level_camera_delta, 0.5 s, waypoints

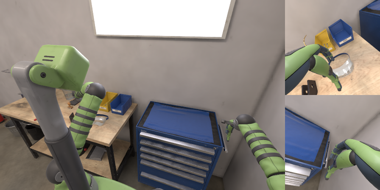R 557 650 635, 4 100 7, 48 -8 87, 51, tips 14 8 146, 23 74 144, 6 73 144. L -454 694 975, -1 100 -5, -26 -5 -97, 79, tips 15 6 144, 23 -88 144, 7 -88 144. Camera 1761, 0 48 88, 100 1 0

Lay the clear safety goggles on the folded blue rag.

R500500500500500500501t500501499i500500500m500499500 L503597515500500500501t500501500i500499500m500500500
